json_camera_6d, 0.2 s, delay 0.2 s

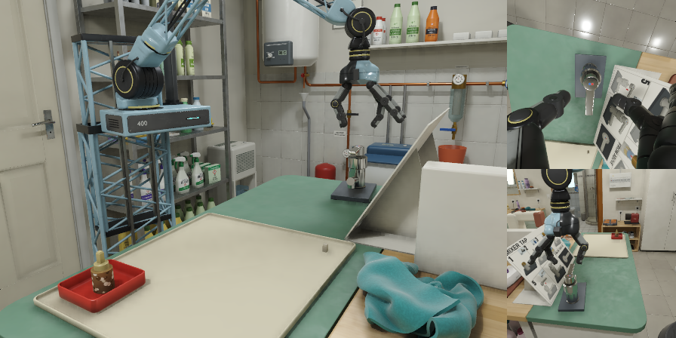R 321 -148 1155, 5 97 22, 91 4 -41, 69, tips 0 -47 176, 30 121 160, 0 45 178, -30 118 163. Camera 1216, -2 -97 -23
{"arm": {"position": [0.321, -0.148, 1.155], "rotation": [0.404, -0.223, 0.887, 0.913, 0.043, -0.405], "gripper": 0.069, "thumb": [0.000, -0.047, 0.176], "index": [0.030, 0.121, 0.160], "middle": [0.000, 0.045, 0.178], "ring": [-0.030, 0.118, 0.163]}}

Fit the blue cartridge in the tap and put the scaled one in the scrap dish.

{"arm": {"position": [0.320, -0.172, 1.149], "rotation": [0.405, -0.222, 0.887, 0.913, 0.048, -0.405], "gripper": 0.100, "thumb": [0.000, -0.063, 0.176], "index": [0.030, 0.124, 0.157], "middle": [0.000, 0.060, 0.178], "ring": [-0.030, 0.125, 0.157]}}
